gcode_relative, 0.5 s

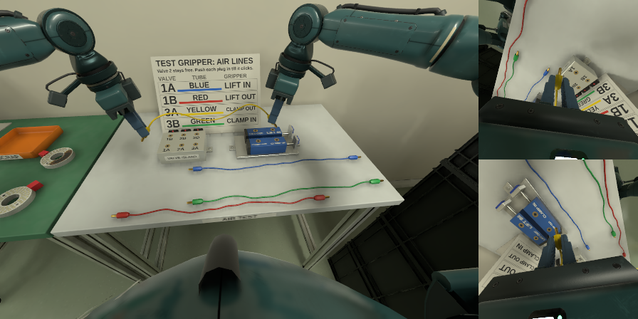R 530 -132 172, 6 18 -98, -94 35 1, 13. L 497 210 171, 7 -19 -98, 91 40 -2, 13. Base. Head -4 45. Camera 110 -6 435, 70 -5 -71, -8 -100 0

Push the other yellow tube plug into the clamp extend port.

T1 G91 G1 X26.5 Y10.6 Z-6.2 A18.0 B-7.0 C2.2 S0.2
T2 G91 G1 X43.8 Y-62.6 Z-3.9 A-17.7 B-8.0 C-1.6 S0.2
